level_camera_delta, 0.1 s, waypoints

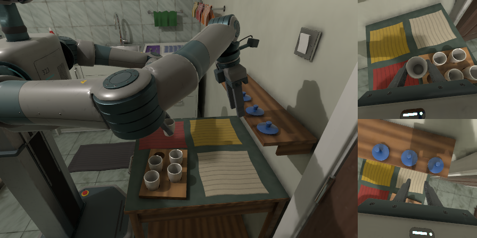R 192 335 574, 29 95 5, 16 0 -99, 47. L -46 534 744, 55 83 -5, -9 0 -100, 60. Base. Camera 1437, -1 54 84, 100 2 0

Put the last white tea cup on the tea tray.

R552487541500503498500 L455545453500492501496
